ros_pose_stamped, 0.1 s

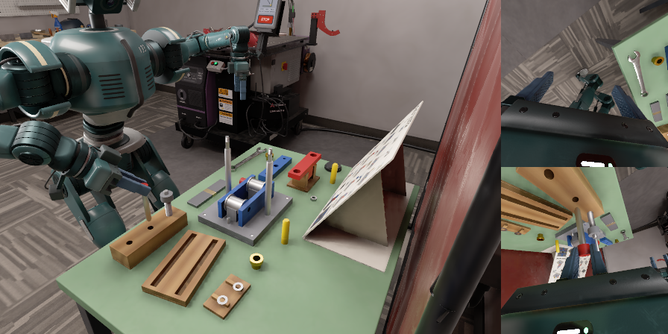R 396 -219 155, 32 67 -67, -91 42 0, 21. L 210 430 181, 0 0 -100, 71 -71 0, 110. Base. Camera 897 -572 522, -47 74 -49, 84 54 1
right_pose: {position: {x: 0.3961, y: -0.2192, z: 0.1548}, orientation: {x: -0.491, y: 0.771, z: 0.217, w: 0.344}}
right_gripper: {position: 0.0209}
left_pose: {position: {x: 0.2104, y: 0.4296, z: 0.1814}, orientation: {x: 0.924, y: 0.383, z: 0.001, w: 0.002}}
left_gripper: {position: 0.1100}
base: {forward: 0.0000, left: 0.0000, turn_left: 0.000}

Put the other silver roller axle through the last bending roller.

right_pose: {position: {x: 0.3961, y: -0.2191, z: 0.1747}, orientation: {x: -0.490, y: 0.771, z: 0.217, w: 0.344}}
right_gripper: {position: 0.0004}
left_pose: {position: {x: 0.2103, y: 0.4297, z: 0.1813}, orientation: {x: 0.924, y: 0.383, z: 0.001, w: 0.002}}
base: {forward: -0.0001, left: 0.0000, turn_left: 0.000}
